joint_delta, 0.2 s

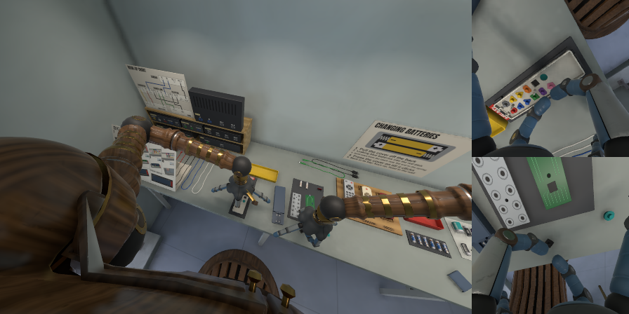R joints 46 93 -138 135 54 -56 -111, 397 -215 38, 0 0 -100, -87 -50 0, 16, tips 0 -18 162, 146 0 157, 0 18 163, -146 0 158. L joints 47 74 -119 129 59 -79 97, 443 124 52, 0 0 -100, -99 -14 0, 7, tips 0 13 163, 146 0 158, 0 -13 163, -146 0 158. Torso joints 401. Base. Head 20 52. Camera 107 25 839, 58 21 -79, 34 -94 0

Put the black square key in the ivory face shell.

R500501501501501500500499t500500500i500500500m500500500r501500500 L504523501507511510465501t500500500i500500500m500500500r501500501 T499 B500500500 E499500
